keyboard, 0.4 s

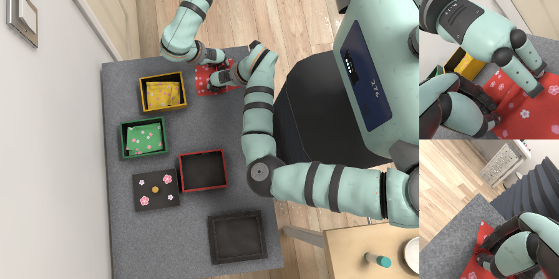R 0 908 424, 1 100 0, 100 -1 6, 1, tips 13 36 102, 17 47 104, 3 52 104. L 15 907 356, -1 100 0, 100 1 7, 0, tips 14 -37 102, 17 -48 104, 4 -46 104. Base. Camera 918, -2 98 21, 100 2 0

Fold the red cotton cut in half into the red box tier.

R> a1 r2 x1 thumb 1 2 0 index 0 -2 -1 L> r4 w1
